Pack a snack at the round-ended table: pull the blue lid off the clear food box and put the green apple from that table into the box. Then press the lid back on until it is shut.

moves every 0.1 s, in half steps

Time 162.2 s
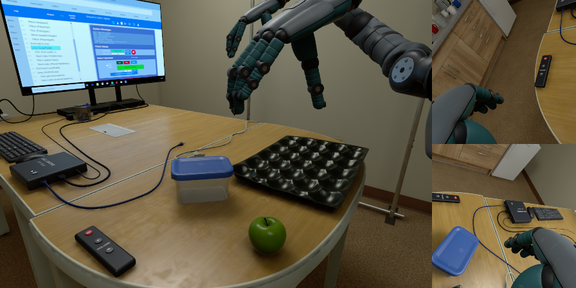C519 R524499433500600500401500489096t515488623i521606624m504606625r487607622l472604602e605481453 L520515337500600500599500511096t515512623i521394624m504394625r487393622l472396602e561488277

R504498498 L502500498
Rt500499499i500502499
Rt500492497i500509496m500505498r500503499
R502500498t498485492i500518489m500512493r500509495l499505497
Rt500480487i500521485m500520486r500516490l499511492
Rt501483487i500516488m500515488r500517488l498518484
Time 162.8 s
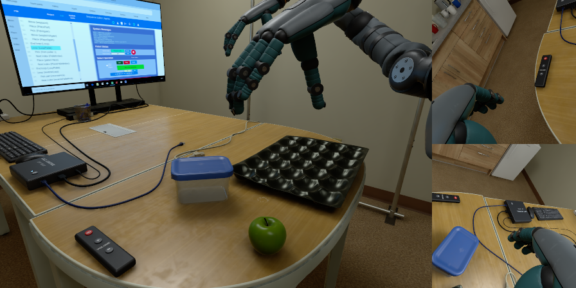C519 R524499433500600500401500489096t514474616i521620616m504617619r487615617l471609599e605481453 L520515337500600500599500511096t515512623i521394624m504394625r487393622l472396602e561488277

Rt499490491i500510491m500510492l499514487
Rt500496495m500507495r500507494
Rr500506495l499504495
Rl499503496
Rm500501499 Lt500501499i500498499
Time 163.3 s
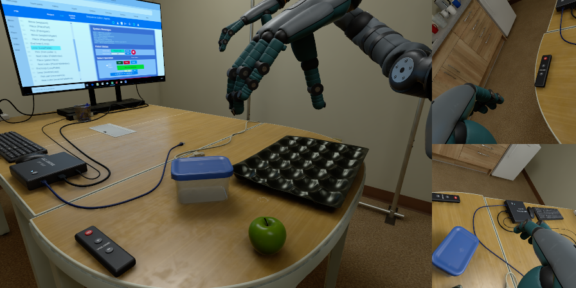C519 R524499433500600500401500489096t515464607i521630607m504630609r487630606l470623586e605481453 L520515337500600500599500511096t515512623i521394624m504394625r487393622l472396602e561488277

Lt500508497i500491496m500495498r500498499
Lt499515492i500484491m500490494r500492495l499495497
Lt501520487i500478485m500481487r500485490l499489492
Lt502518486m500481486r500483488l498482484
Lt500510490i500489489l499486487
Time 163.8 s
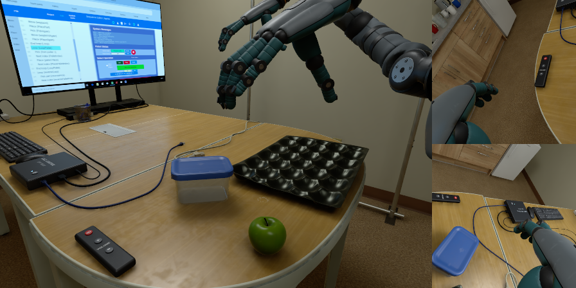C519 R524499433500600500401500489096t515464607i521630607m504631608r487631605l470624585e605481453 L520515337500600500599500511096t516530613i521375613m504377614r487380613l471385595e561488277

Lt499506494m500493494r500492494
Lr500494495l499496495
Ll499497496
R504502498 L504502498
R504514498e498514500 L504514498e500516502
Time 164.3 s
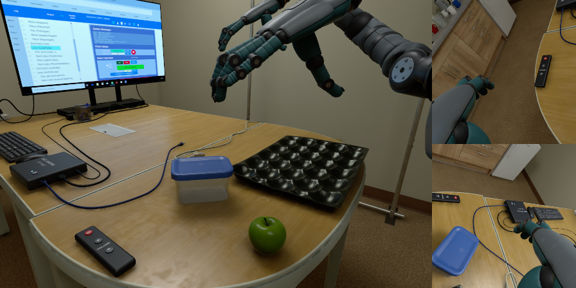C519 R524499433500600500401500489096t515464607i521630607m504631608r487631605l470624585e605481453 L520515337500600500599500511096t515536607i521370607m504370608r487370605l470377586e561488277

R502528498e498528498 L502530498e500532502
R502540498e498540498 L502542498e498542502
R502548498e498548502 L502550498e498548500
R504552498e498550504 L502552498e498550500
R504544498e498544500 L502544498e498546500
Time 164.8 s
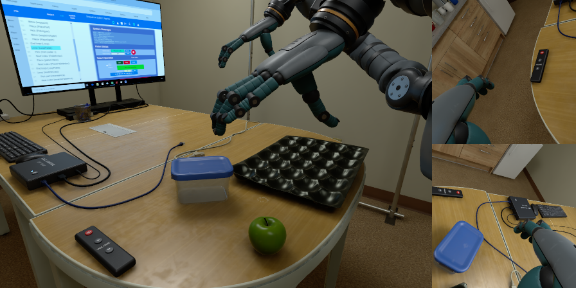C519 R524511433500600500401500489096t515464607i521630607m504631608r487631605l470624585e605493453 L520527337500600500599500511096t515536607i521370607m504370608r487370605l470376585e561499277

R504540496e498540500 L504540498e498542502
R502536496e498536498 L504536498e500538502
R502536498e498536498 L502536498e500540502
R502540498e498540498 L502540498e498542502
R504542498e498540500 L502542498e498544502
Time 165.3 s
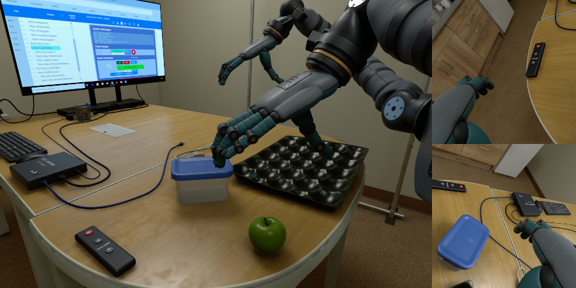C519 R524522433500600500401500489096t515464607i521630607m504631608r487631605l470624585e605504453 L520538337500600500599500511096t515536607i521370607m504370608r487370605l470376585e561510277

R504538498e498538500 L502538498e498540502
R502528498e498530496 L502528498e500534502
R502514498e498518494 L502514498e502522504
hold
hold
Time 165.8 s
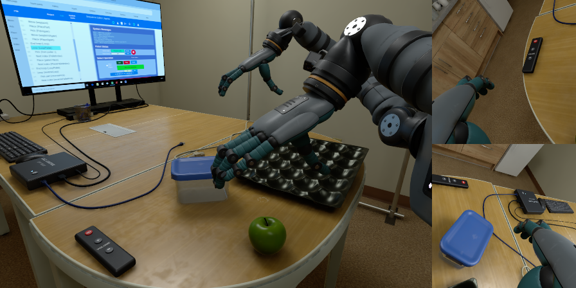C519 R524528433500600500401500489096t515464607i521630607m504631608r487631605l470624585e605511453 L520545337500600500599500511096t515536607i521370607m504370608r487370605l470376585e561518277

hold
hold
R502502498i500498501m500499500r500498501l500500501 L502502498502500500500t500499500i500502501l500500501
R496504496502492502500t500504505i500496503m500497503r500495504l501497503 L498504498508500502500t500495505i500506505m500505505r500505504l501503504
R490508492502482504500t500506504i500495503m500497501r500495504 L494508498518498502500
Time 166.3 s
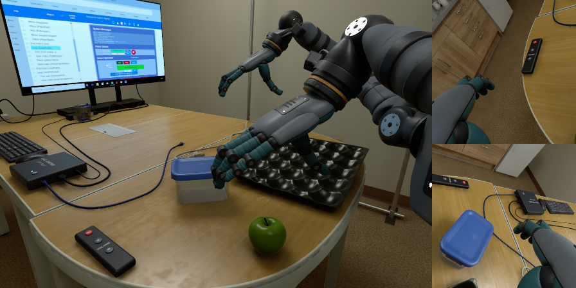C519 R524529432499600500401500487096t515465607i521628608m504630609r487629606l470623586e604511453 L520545337499600502599501511096t515535607i521372608m504370609r487370605l470377586e561518276

R484514488502476504500t500502501i500498502m500498502r500498502l500499501 L490512496526498503500m500505505r500505504
R480518486504470504500t500503502i500499501m500498501r500499501l500500501 L488514496530498505500t500499501i500501501m500501501
R478518486504466504500t500510506i500495503m500496502 L486516496534498507500t500495503i500504502m500503501
R478518486504464506500t500500501i500498501m500498502 L484516498538498505500t500499500i500501500m500501500
R478520486504464506500t500504502i500496502m500498501 L484518498538496505500t500497502i500503502m500503501
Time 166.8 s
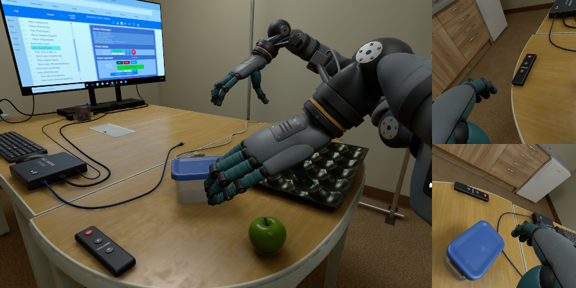C519 R517534429495600503409497458096t515474614i521623612m504625612r487626609l470621588e599513453 L516549338495595531599501513096t515529613i521378613m504376614r487375609l471380589e563529266

R476520483504464506500t500495497i500502500m500500501 L484518498538496505500t500502499i500498499m500499500
R476520483504464506500t500501501i500501500 L484518498538498507500
R476520485504462506500t500507504i500497502m500498501 L484520496538498507500m500499500
R476520485504462506500t500498499i500501500m500500501 L484520498538498505500
R476520483504464506500i500501499m500501500 L484520498538496505500
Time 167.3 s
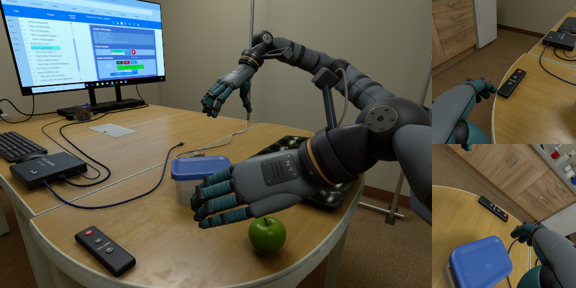C519 R510540425489599503430495429096t515475615i521622613m504624613r487626609l470621588e592513451 L510554339489577563599501516096t515531612i521376612m504376614r487375609l471380589e569544257

R476520485506464506500 L484520498538496505500e524544479
R476520485506462506500 L484522500538498505500
R476520485504462506500 L484524502536498507500
R476520485504464506500t500499500 L482526506534496507500
R478522486504464506500 L484534512532498505500
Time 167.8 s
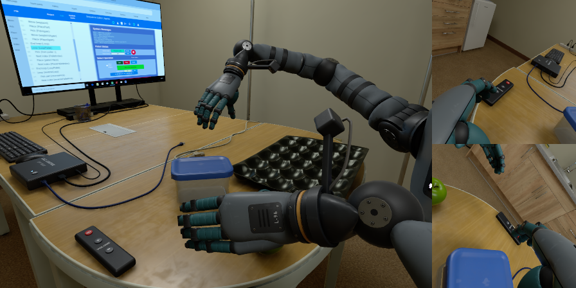C519 R502546421483598503459495409096t515469612i521624611m504625613r487626609l470621588e581512446 L505559340483551585598501519096t515531612i521376612m504376614r487375609l471380589e575557253

R476522485504464506500 L486542520528498503500
R476520485504464506500 L489544526518498502500
R476520485504462506500 L493538526508498502500
R478522486506464506500 L500522516504500500500
R478526486506466506500 L502508504
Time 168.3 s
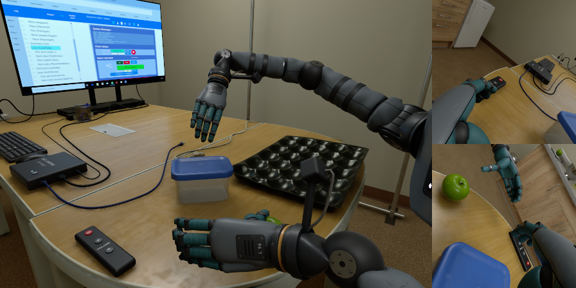C519 R495552418477597499494498400096t515469612i521624611m504625613r487626609l470621588e568514438 L502569347482537591598500520096t515531612i521376612m504376614r487375609l471380589e576569257

R482534486504470506500
R484544488502474504500
R490548494502482502500
R496546496502492502500
R502528496
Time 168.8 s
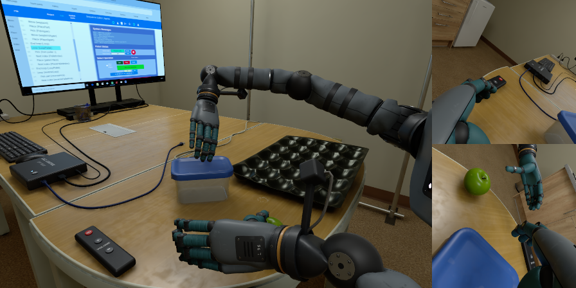C519 R490564415474597496514500401096t515469612i521624611m504625613r487626609l470621588e560521432 L502569347482537591598500520096t515531612i521376612m504376614r487375609l471380589e576569257

hold
R504498498500500500500
hold
R504500498
hold
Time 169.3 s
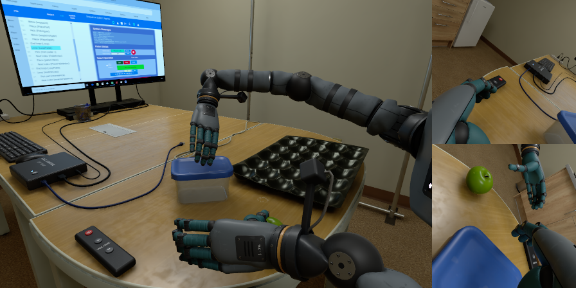C519 R490565415474597496515500401096t515469612i521624611m504625613r487626609l470621588e560521433 L502569347482537591598500520096t515531612i521376612m504376614r487375609l471380589e576569257

hold
R506496498
R506496496 L504498496
R506498496
L502498498
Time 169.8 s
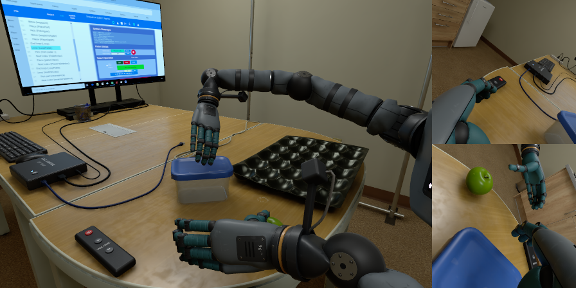C519 R491565415474597496515500401096t515469612i521624611m504625613r487626609l470621588e560521433 L502569346482537591598500520096t515531612i521376612m504376614r487375609l471380589e576569257

hold
hold
R502516498
R498534498
R496538500
R498534500t500503502i500499502m500497503r500497502l501498502e492510492
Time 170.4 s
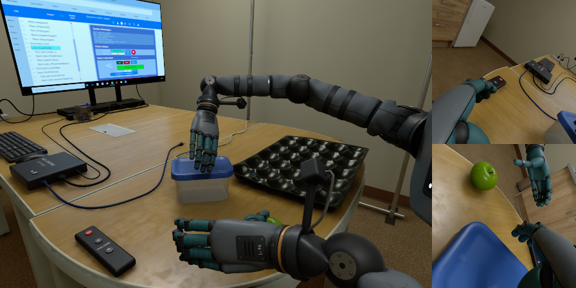C519 R490571415475597496515500401096t515469612i521624611m504625613r487626609l470621588e559523433 L502569347482537591598500520096t515531612i521376612m504376614r487375609l471380589e576569257

R500526498t500508505i500493505m500491506r500491507l501493507e492500490
R502518498t500512508i500489509m500487509r500488509l501490509e490500490
R502510498t500510506i500487508m500487508r500488508l501490509
Ri500488508m500488507r500488507l501489508
Rt501500500i500497501m500501499r500496502l500496503
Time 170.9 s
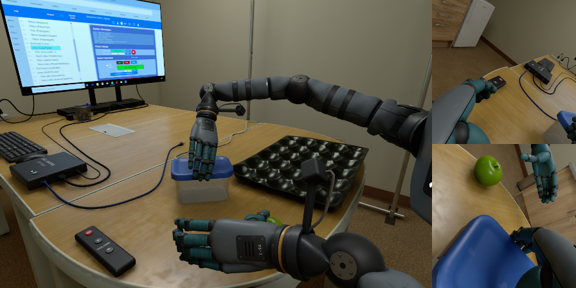C519 R489575415474597496515500401096t515477618i521615619m504612623r487612619l472609599e559523432 L502569346482537591598500520096t515531612i521376612m504376614r487375609l471380589e576569257

Rt500500499i500497500
Rr500501499
Rt500508503i500493504m500494503l500497502
Rt500510503i500493504l500496503
Rt500509503i500492504m500493503r500498501
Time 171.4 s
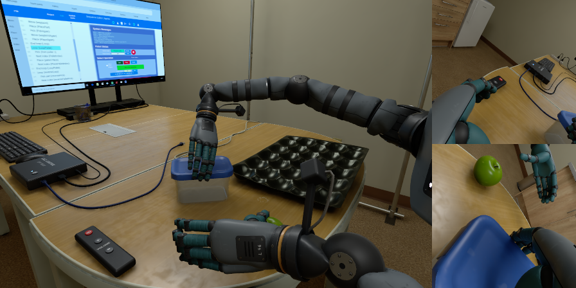C519 R489575415474597496515499401096t515479618i521615620m504611623r487612619l472605602e559523432 L502569346482537591598500520096t515531612i521376612m504376614r487375609l471380589e576569257

Ri500490504
R502502498502502500500t499506502i501489504m500495501
R504502494502508500500t498507502m500494501r500497501
R504500488502514500500t498509503
R504500484502520500500
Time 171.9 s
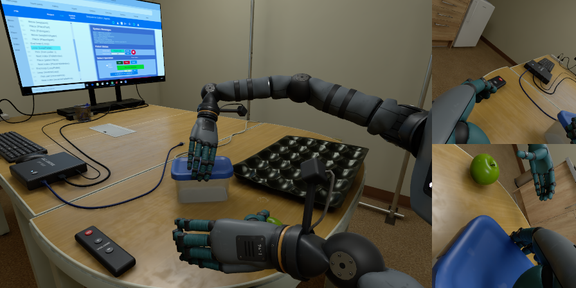C519 R490575414474597497509499400096t515481619i521614620m504611623r487611619l472602604e560522434 L502569347482537591598500520096t515531612i521376612m504376614r487375609l471380589e576569257

R504500480502524500500t499511503i500489504m500494501r500497501e522494520
R505500474502530500500t499512503m500493501r500496501e526490521
R505498470502534500500t498513503i500487505m500492501
R505498470500536502500
R505498470500538502500t497514504i500485506m500490502
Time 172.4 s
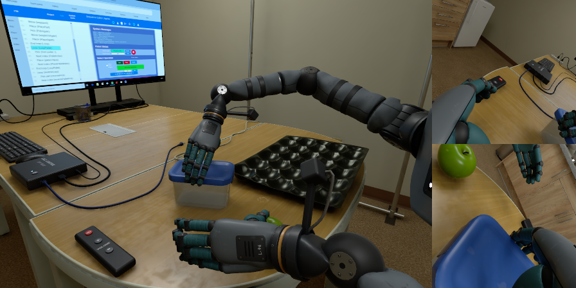C519 R490575408475597505480500402096t516482620i521615619m504612623r487612619l472602604e568517440 L502569346482537591598500520096t515531612i521376612m504376614r487375609l471380589e576569257

R505496470500538500500
R505496470500536500500t497516504i500483506r501495502
R503496470500536500500t498518504e506474490
R503496472500536502500t498520504
R505498472500536502500t498521504r500494502e499464474
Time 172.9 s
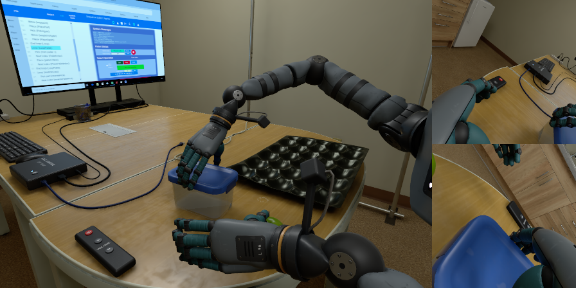C519 R491575401478597513447500415096t515481620i521614620m504611623r488611620l472602604e571509438 L502569346482537591598500520096t515531612i521376612m504376614r487375609l471380589e576569257

R505496470502536500500e495462466
R505498470500536500500e491460458
R503498470500536500500t497519504i500483506m500489502r500492502e489456448 L502500502
R505500472500536500500e487456440 L500510518
R505500472500534500500e487474456 L495520538
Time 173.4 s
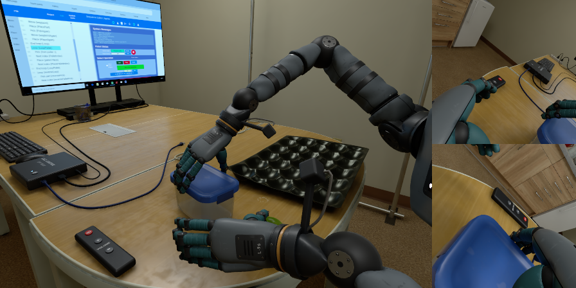C519 R492575394484597521422500438096t515482620i521615620m504612623r487611619l472602604e570497426 L501570348482537591598500520096t515531612i521376612m504376614r487375609l471380589e576570259

R503500476500532500500e484498480 L491530558
R502500480500530500500e482510492 L488538570
R502500482500526500500e484512494 L488538574
R502500484500522500500t496519504i501483506r501493502e484512494 L488536570t500498502i500502502m500503502r500501501l501502502
R502500486500518500500e484512496 L491532562t500495503i500504504m500506504r500504504l501504504
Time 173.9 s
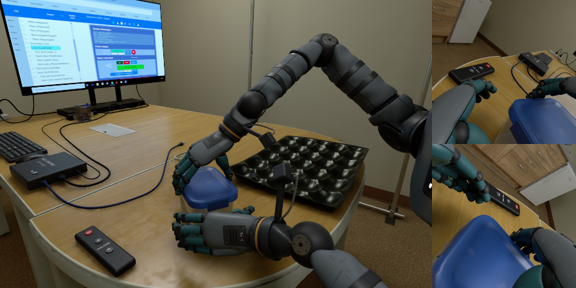C519 R492575388490597524408500460096t515482620i521615620m504612623r487611619l472602604e568498423 L497579367482537591598500519096t515530612i521376612m504376614r487375609l471380589e570578275

R502502490500512500500e486510496 L493528552t500493504i500507505m500507505r500506505l501506506
R502502494500506500500e490506496 L495522542t500489506i500511507m500511507r500511508l501510508
Re494504496 L495518532i500514508m500512507r500513508l500511509
R504500498 L498510516t500494504i500512507m500512506r500512507l500511508
Lt500496502i500511505m500512503r500512504l500510506
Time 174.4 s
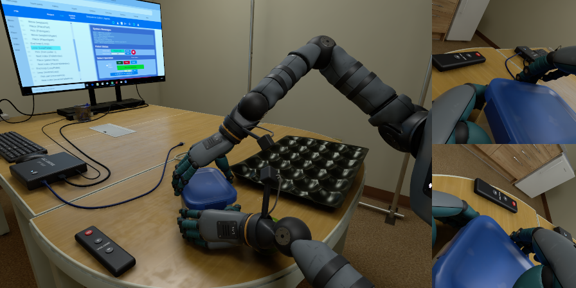C519 R492575387491597524406500465096t514482620i521615620m504612623r488611619l472602604e567499423 L495585377482537591598500519096t515518619i521391623m504392624r487390620l472393601e568581286

Lt500495503i500499500m500510502r500511502l500505503
L504498496t500494503i500498499m500504500r500504500l500502501
Rt498518504i501484506r500492503 L506498496t500490503m500503500r500504500l500498499
L504498494t500497500i500503501m500501500l500501501
Lt500490502i500509503m500506501l500503502
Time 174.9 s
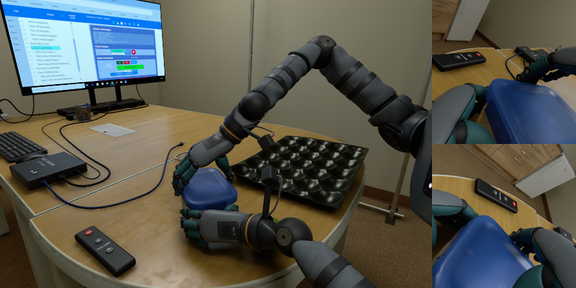C519 R492575387491597524406500465096t515482620i521615620m504612623r488611620l472602604e567499423 L496585377482537591598500519096t515512623i521391623m504398625r488400621l472398603e569581285

Rr500490503 Lt500481503i500514504m500510501
Lt500476503i500513503m500510500
hold
Lt501474504i500511503m500512500r500503500l501502501
R502498498e494506502 Lt501477504i500509503m500509500
